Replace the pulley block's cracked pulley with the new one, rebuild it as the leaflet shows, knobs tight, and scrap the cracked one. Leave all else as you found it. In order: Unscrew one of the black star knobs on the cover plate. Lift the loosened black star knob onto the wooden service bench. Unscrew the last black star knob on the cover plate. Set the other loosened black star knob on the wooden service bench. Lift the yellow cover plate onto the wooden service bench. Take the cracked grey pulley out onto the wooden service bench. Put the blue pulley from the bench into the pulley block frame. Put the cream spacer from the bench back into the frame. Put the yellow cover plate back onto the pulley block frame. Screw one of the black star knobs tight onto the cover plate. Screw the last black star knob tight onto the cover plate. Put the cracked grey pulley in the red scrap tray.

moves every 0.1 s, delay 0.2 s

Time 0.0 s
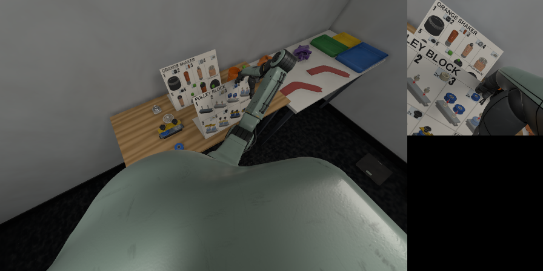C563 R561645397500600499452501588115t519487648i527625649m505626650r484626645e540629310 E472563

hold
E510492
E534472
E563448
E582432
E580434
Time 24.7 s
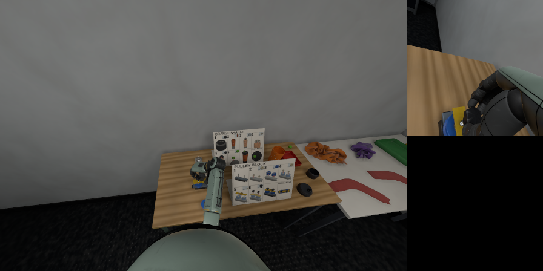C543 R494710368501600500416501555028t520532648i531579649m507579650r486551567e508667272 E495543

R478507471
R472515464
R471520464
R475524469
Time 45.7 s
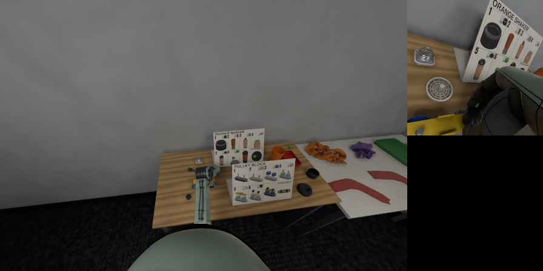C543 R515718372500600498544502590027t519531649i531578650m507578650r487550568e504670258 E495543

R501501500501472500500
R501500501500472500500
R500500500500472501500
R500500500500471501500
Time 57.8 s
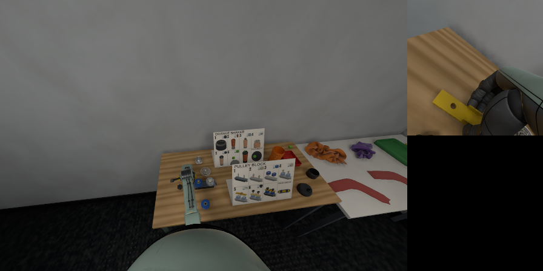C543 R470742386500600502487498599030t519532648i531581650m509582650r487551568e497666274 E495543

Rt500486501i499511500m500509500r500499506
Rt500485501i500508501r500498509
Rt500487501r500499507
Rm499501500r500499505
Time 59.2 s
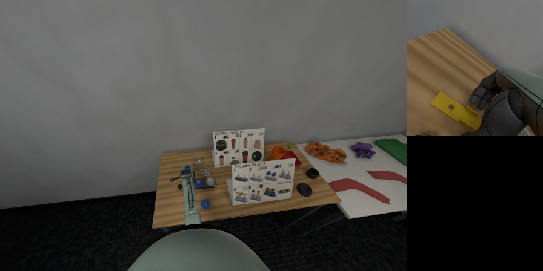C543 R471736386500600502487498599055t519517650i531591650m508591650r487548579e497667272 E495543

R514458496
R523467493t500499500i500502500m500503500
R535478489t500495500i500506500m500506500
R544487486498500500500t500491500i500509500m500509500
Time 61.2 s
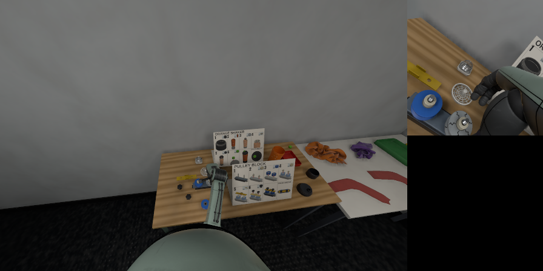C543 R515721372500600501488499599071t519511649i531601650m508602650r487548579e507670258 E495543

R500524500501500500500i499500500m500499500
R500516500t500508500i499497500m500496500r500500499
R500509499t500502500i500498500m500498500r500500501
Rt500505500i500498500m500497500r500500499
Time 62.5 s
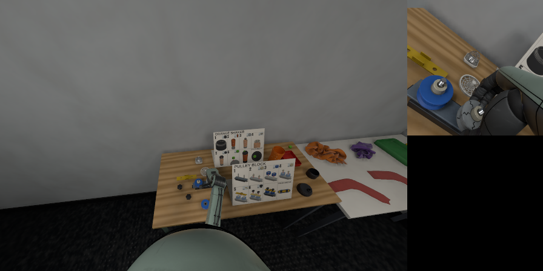C543 R515732372500600502488498599046t519522649i531587651m508587650r487548580e507671257 E495543

Rt501511498r500500496
Rt501511498i499495499m500496499
Rt501511498i499494499m500495499r500500496
R500498500t501512499i499493499m500494499
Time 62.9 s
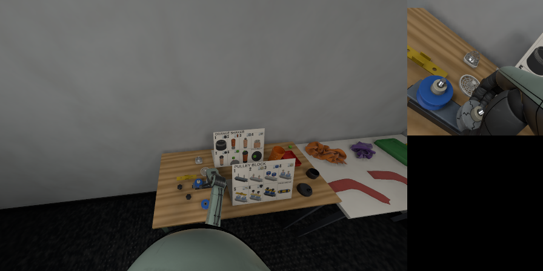C543 R515732372500600502488498599045t520523648i531587650m508587650r487548577e507671257 E495543

R500496500r500501497
R500489500t501514498i499492499m500493498r500501497
R500482500
R500476500t501516497i499491498m499492497r500501498
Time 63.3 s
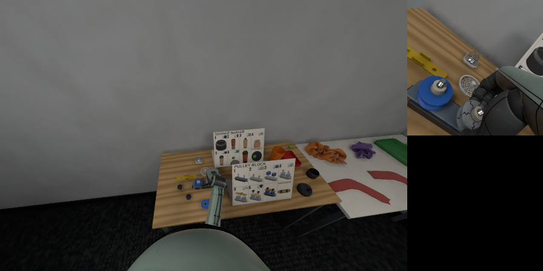C543 R515731372500600502488498599044t520524649i531587650m508587650r487549573e507671257 E495543

R500474500
R500477500t501518496m500491497r500501498
R500482500
R500490500t501519496i499490498r500501498
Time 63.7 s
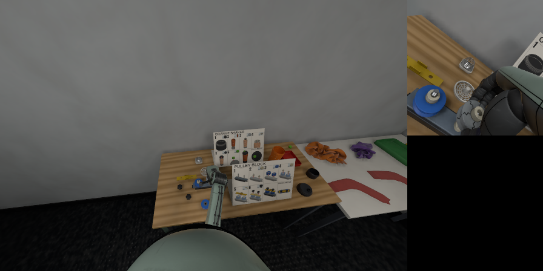C543 R515721372500600502488498599043t520524649i531586650m508587650r487550571e507671257 E495543

hold
R499499500t502519496i499489498m499490497r500501498
hold
R500498500
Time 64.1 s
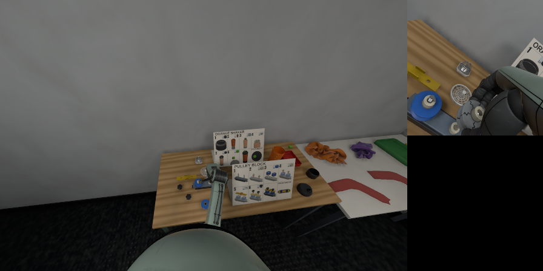C543 R515717372500600502488498599042t519525648i531586650m508587650r487551568e507671257 E495543

R501492499
R502485496
R505488489
R509497481
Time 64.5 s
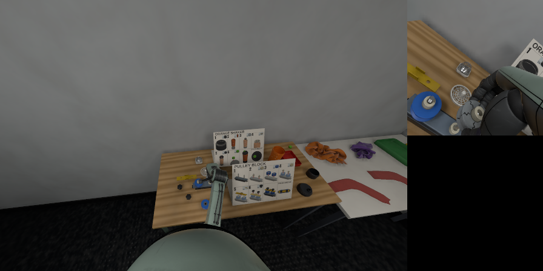C543 R515714371500600502488498599042t519525648i531586650m508587650r487552567e507671257 E495543

R514506471500500499500
R518512462
R520514457500500498500
R520514456
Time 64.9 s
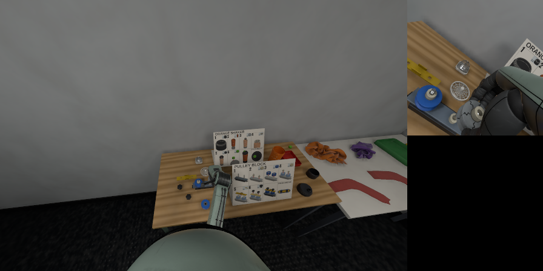C543 R520715361500600502487498599042t519525648i531586650m508587650r487552567e505672246 E495543

R516517463
R511523472499499499500
R506533483
R502538492
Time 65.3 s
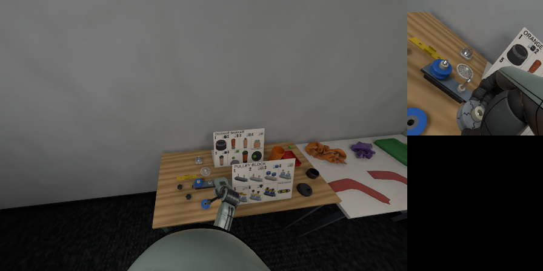C543 R528722344502600503487497599042t519525648i531586650m508586650r487552567e500671234 E495543

R500535497
R500526499
R500518500
R499512500t501514498i499492499m500492498
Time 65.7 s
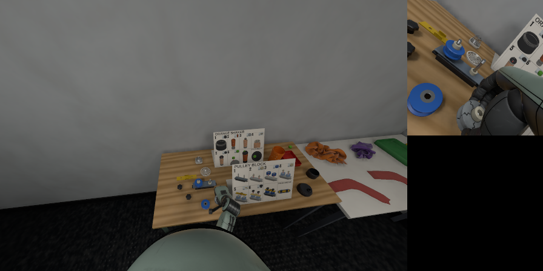C543 R529738340502600502487498599042t519525648i531586650m507586650r487552567e499671233 E495543

R499506500t500505499i500497499m500497499
Rt500499500i500501500m500501500
hold
Rt500499500i500501500m500501500
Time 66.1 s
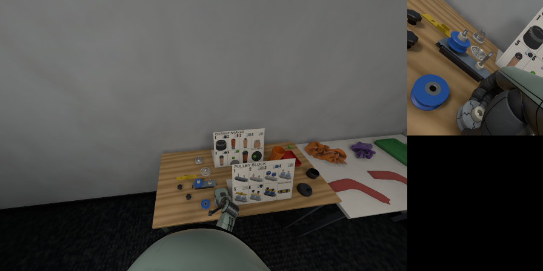C543 R529741341502600502487498599043t519524648i531586650m508586650r487552567e499671234 E495543

Ri500501500m500501500
Rt500497500i500503500m500503500
Rt500493500i500508500m500507500r500499504
Rt501488500i500510500m500509500r500497507
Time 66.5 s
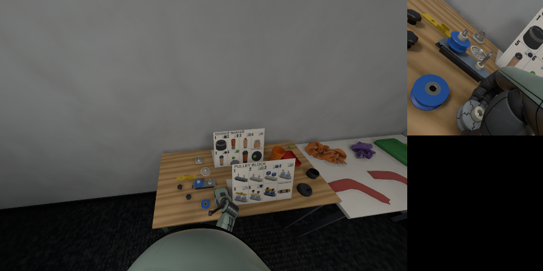C543 R529741341503600502487498599049t519521648i531590650m508590650r487552567e499671234 E495543

Rt501489500i500511500m500510500r500497508
Rt500494500r500498507
Ri500503500r500500505
hold
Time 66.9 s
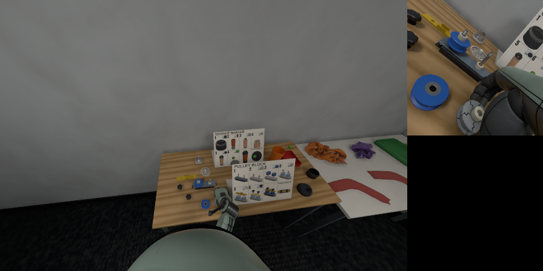C543 R529741341503600502487498599071t520510648i531601650m508600650r487548576e499671234 E495543

Rr500500502
hold
hold
R500487500
R500474500
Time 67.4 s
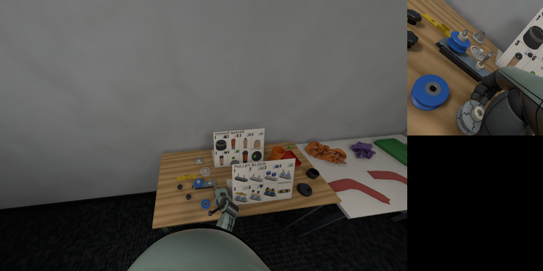C543 R529741340502600502487498599072t519510648i531602650m508601650r487548579e499671234 E495543

R499466500
R497465499
R490474498500499500500
R481487497499497501500
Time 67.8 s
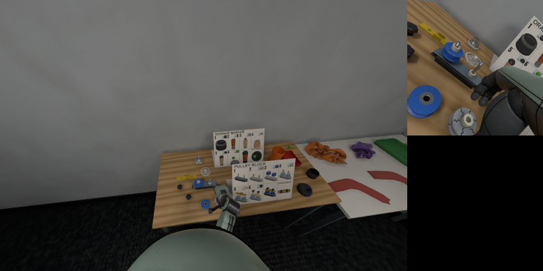C543 R528728340503600502487498599072t519510648i531602650m508601650r487548579e499671232 E495543

R468497494498494501500
R458502493498493502500
R460503493498493502500
R470503494499495502500
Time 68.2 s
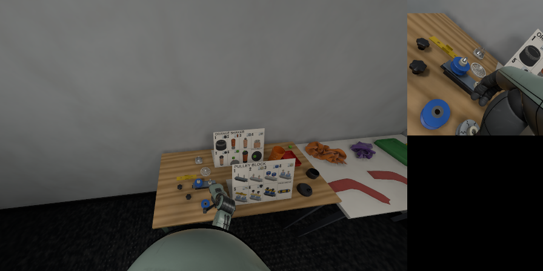C543 R515725338501600500480500598072t519510648i531602650m508601650r487548579e498671227 E495543

R484506496499497502500
R495508499
R500506501
hold
